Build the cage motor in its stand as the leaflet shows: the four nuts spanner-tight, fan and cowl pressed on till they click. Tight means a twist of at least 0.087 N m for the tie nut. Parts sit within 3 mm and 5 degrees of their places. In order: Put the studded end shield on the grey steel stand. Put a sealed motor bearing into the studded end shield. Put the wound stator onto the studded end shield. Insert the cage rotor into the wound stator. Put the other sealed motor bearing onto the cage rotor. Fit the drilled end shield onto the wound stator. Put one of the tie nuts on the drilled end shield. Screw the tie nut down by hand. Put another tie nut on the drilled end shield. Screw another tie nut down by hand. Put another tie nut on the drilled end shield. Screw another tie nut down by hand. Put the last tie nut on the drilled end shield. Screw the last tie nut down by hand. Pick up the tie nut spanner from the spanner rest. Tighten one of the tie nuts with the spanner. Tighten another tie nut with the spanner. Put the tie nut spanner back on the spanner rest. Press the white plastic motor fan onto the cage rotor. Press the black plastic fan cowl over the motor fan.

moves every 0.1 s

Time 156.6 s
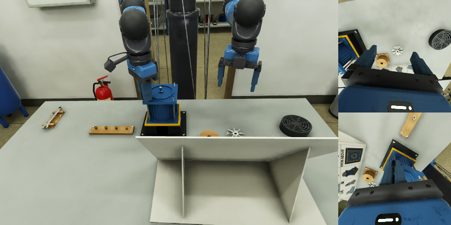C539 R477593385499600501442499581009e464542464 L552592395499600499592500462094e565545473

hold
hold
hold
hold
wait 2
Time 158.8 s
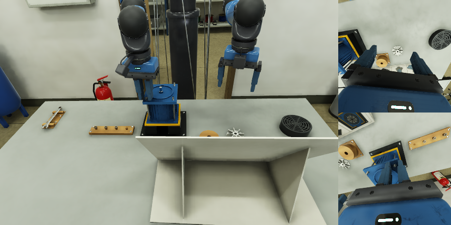C539 R477592385500600500402500518017e464541463 L552592395499600499592500462094e565545473

R500499500500487500497
R500499500500490500500
R500500500499493500500
R500500499500496500500
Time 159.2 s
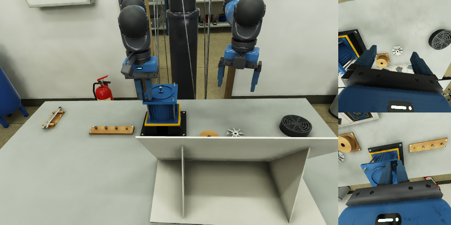C539 R477592385500600500400500504017e464541464 L552592395499600499592500462094e565545473

R500500500500498500500
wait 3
R500500500500500500497
hold
hold
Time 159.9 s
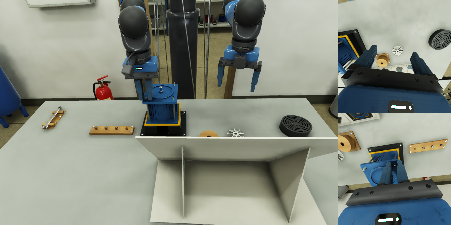C539 R477592385500600500400500502017e464541463 L552592395499600499592500462094e565545473

R500500500
R500500500500500500497
hold
R500500501500500500497
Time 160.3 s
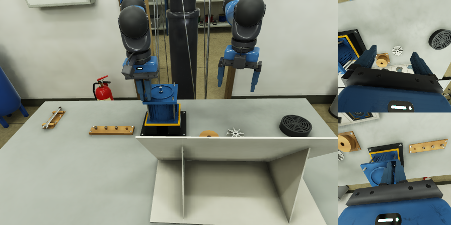C539 R477592385500600500400500502011e464541463 L552592395499600499592500462094e565545473

hold
hold
R500500501500511500500
R500500501500523500500
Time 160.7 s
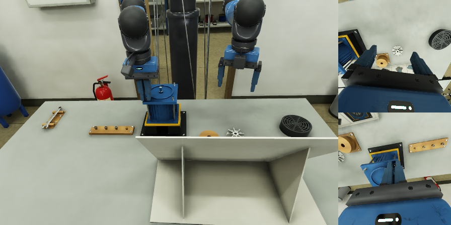C539 R477592385500600500400500505009e464541464 L552592395499600499592500462094e565545473

R500500501500535500500
R500500500500545500500
R500499500500549500500
R500499500500550500500
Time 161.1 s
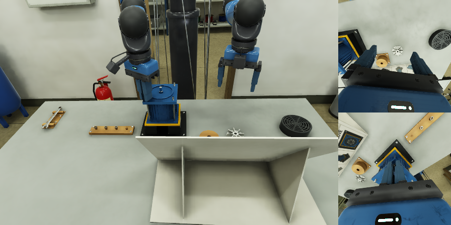C539 R477592385500600500425500566009e464542464 L552592395499600499592500462094e565545473

R500499500500550500500
R500500501500550500500
R500499501500550500500
R500499501501550500500
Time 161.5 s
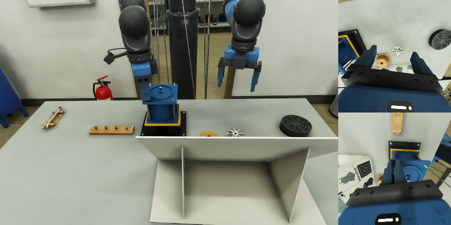C539 R477592385500600500492500600009e464542464 L552592395499600499592500462094e565545473

R500500500501550500500
R500500500500550500500
R500500500499550500500
R500500500500550500500
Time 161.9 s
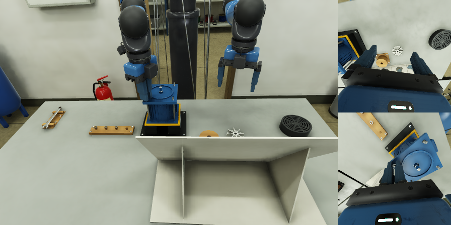C539 R477592385500600500564500577009e464541464 L552592395499600499592500462094e565545473

R500500500500550500500
R500500500500550500500
R500500500500550500500
R500499500500550500500
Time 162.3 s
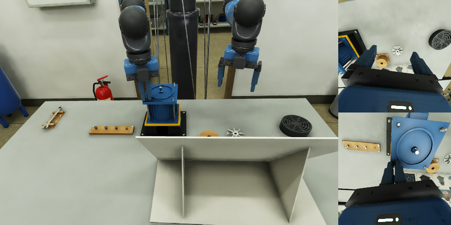C539 R477592385500600500599500511009e464541463 L552592395499600499592500462094e565545473

R500499500500550500500
R500499500500550500500
R500499500500550500500
R499499500499550500500
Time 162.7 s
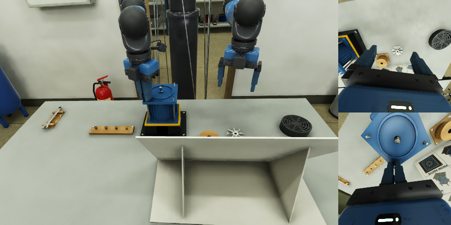C539 R477592385500600500585500447009e464541463 L552592395499600499592500462094e565545473

R499499500499550500500
R500500500500550500500
R500501500500550500497
R500501500500550500500
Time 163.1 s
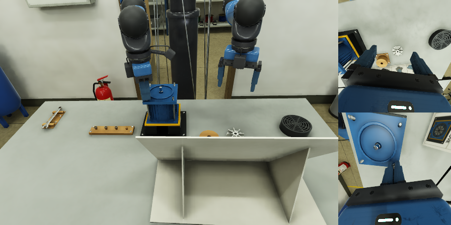C539 R477592385500600499514499401007e464541463 L552592395499600499592500462094e565545473

R500501500500550500500
R500501500500550500500
R500501500500550500500
R500501500500548500500
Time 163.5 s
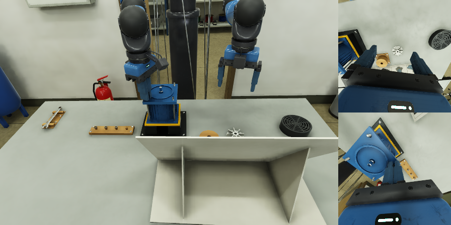C539 R477592385500600500442499419005e464541463 L552592395499600499592500462094e565545473

R500501500500540500500
R500501500500529500508
R499501500500515500500
R499501500500505500500
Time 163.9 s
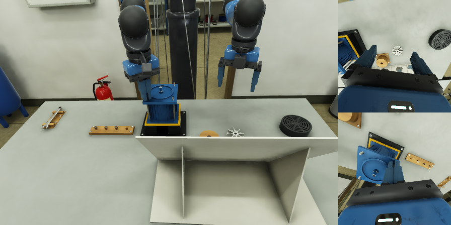C539 R477592385500600500413500452005e464541463 L552592395499600499592500462094e565545473

hold
hold
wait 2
R499500501500499500514
R499499501500499500512
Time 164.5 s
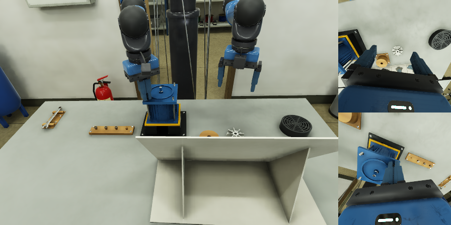C539 R477592385500600499412499452005e464541464 L552592395499600499592500462094e565545473

hold
R499498501
hold
hold
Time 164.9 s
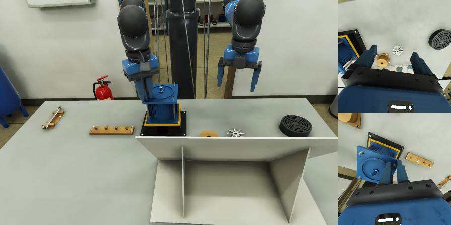C539 R477591385500600500412499452017e464542464 L552592395499600499592500462094e565545473

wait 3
R500500500
R500500500
hold
hold
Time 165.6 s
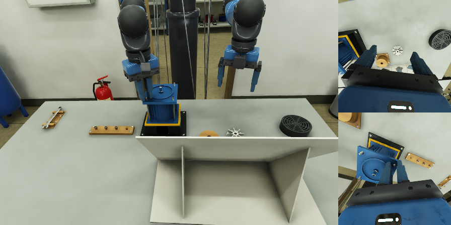C539 R477591385500600500412499452017e464541464 L552592395499600499592500462094e565545473

R500500500500496500500
R500500500500492500500
R500499500500487500500
R500499500500483500500
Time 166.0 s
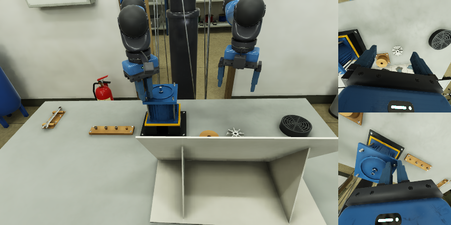C539 R477591385500600500417499445017e464541464 L552592395499600499592500462094e565545473

R500500500500481500500
R499500501500481500500
R500500501500481500500
R500501501500481500500
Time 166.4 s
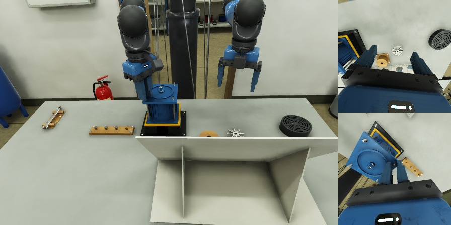C539 R477591385500600499439499421017e464541464 L552592395499600499592500462094e565545473

R500500500500481500500
R499499500500482500500
R499499500500482500500
R500500500500481500500
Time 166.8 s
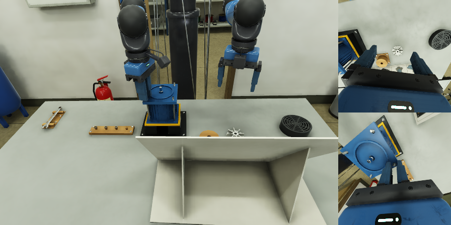C539 R477591385500600499464499407017e464541464 L552592395499600499592500462094e565545473

R500500500500481500500
R500500500500481500500
R500500500500481500500
R500499500500482500500
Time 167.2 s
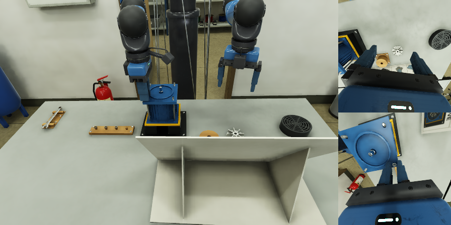C539 R477592385500600499493499400017e464541464 L552592395499600499592500462094e565545473

R499499500500482500500
R499500500500481500500
R499500499500481500500
R500500499500481500500
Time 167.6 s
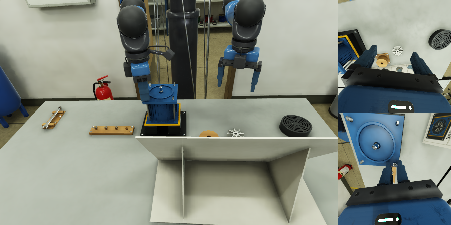C539 R477591385500600499522499402017e464541463 L552592395499600499592500462094e565545473

R500500499500481500500
R500500499500482500500
R500499499500482500500
R500499500500481500500
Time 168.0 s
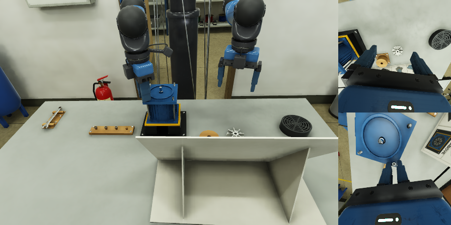C539 R477591384500600499549499413017e464541463 L552592395499600499592500462094e565545473

R500499500500481500500
R500500500500481500500
R501500500500481500500
R501500499500482500500
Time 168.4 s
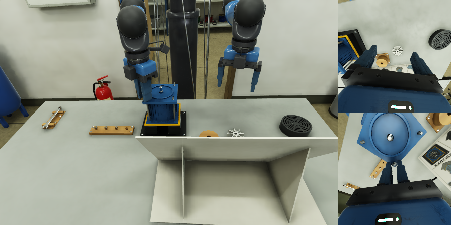C539 R477591384501600500573499431017e464541463 L552592395499600499592500462094e565545473

R500500499500482500500
R500500499500481500500
R501500499500481500500
R501500499500481500500
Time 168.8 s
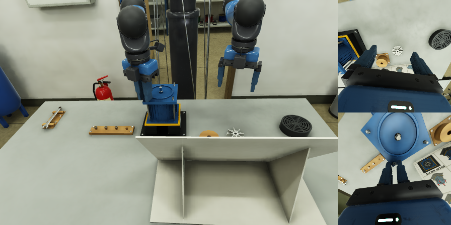C539 R477591384501600500589499455017e464541462 L552592395499600499592500462094e565545473

R501500499500482500500
R501499499500482500500
R501499500500481500500
R501500500500481500500
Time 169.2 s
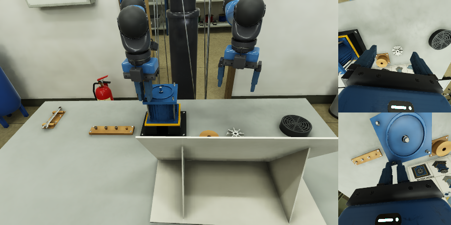C539 R477591383501600500598499478017e465541462 L552592395499600499592500462094e565545473

R501500499500481500500
R501499499500481500500
R501499500500482500500
R501499500500482500500
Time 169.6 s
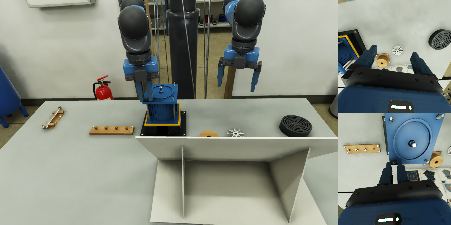C539 R478591383501600500599499511017e465541461 L552592395499600499592500462094e565545473

R501500500500481500500
R501500500500481500500
R501500500500481500500
R501500501500482500500
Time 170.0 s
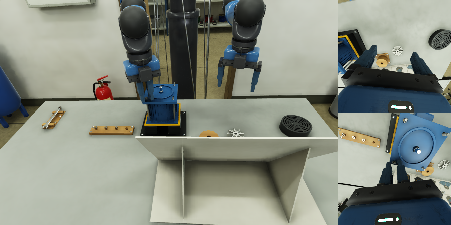C539 R478591383501600500592499540017e465541461 L552592395499600499592500462094e565545473

R502500501500482500500
R502500500500482500500
R501499500500485500500
R501499500500489500500
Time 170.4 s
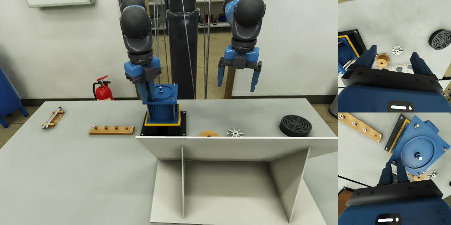C539 R479591383501600501578499562017e465541461 L552592395499600499592500462094e565545473

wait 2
R500500500500500500500
hold
R500499500500500500497
R500500501
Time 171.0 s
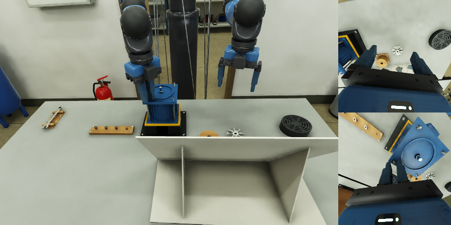C539 R479591383500600501575499566017e465541461 L552592395499600499592500462094e565545473

hold
R500502500
R500503500
R500504500
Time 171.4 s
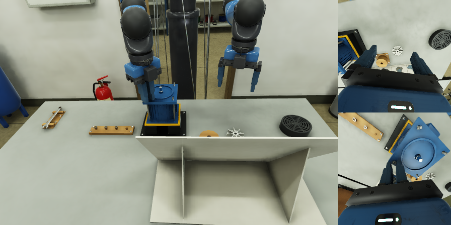C539 R479592383500600501575499566014e465541461 L552592395499600499592500462094e565545473

R499504501
hold
hold
hold
R501500500500500500497
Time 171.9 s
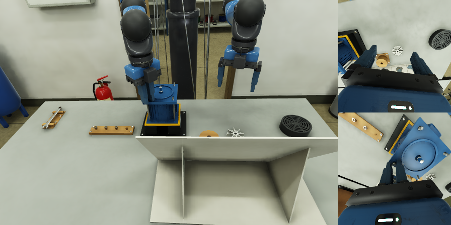C539 R479593383500600501575499566014e465541462 L552592395499600499592500462094e565545473

R501500500500500500496
hold
hold
hold
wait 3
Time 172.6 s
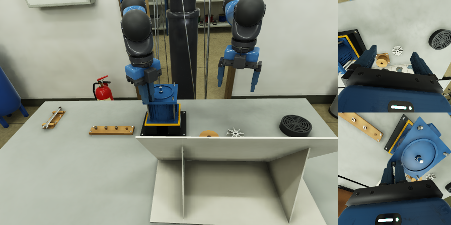C539 R479593383501600501575499566011e465541462 L552592395499600499592500462094e565545473

R499499500500505500500
R499499500500512500500
R498500500500518500500
R498500499500523500500
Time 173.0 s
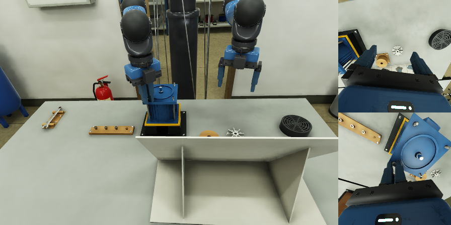C539 R479593383501600501585499553011e465541461 L552592395499600499592500462094e565545473

R498500500500525500500
R498500500500525500500
R498500500500526500500
R498500500500526500500
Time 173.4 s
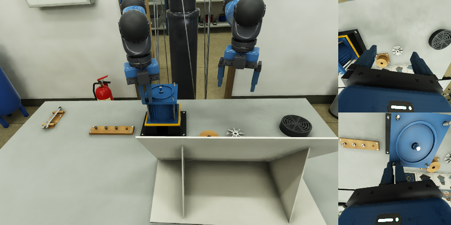C539 R478594383501600500599499516011e465541461 L552592395499600499592500462094e565545473

R498500500500525501500
R498499500500525501500
R498499500500525500500
R499499501500525500500
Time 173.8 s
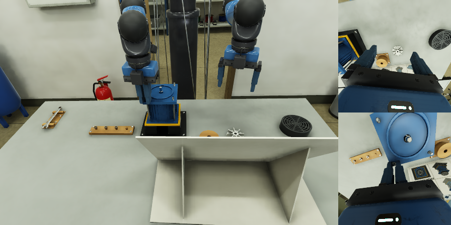C539 R477594383500600500597500477011e464541461 L552592395499600499592500462094e565545473

R499499501500525500500
R499499501500525500500
R499499502499526500500
R499499502499526500500
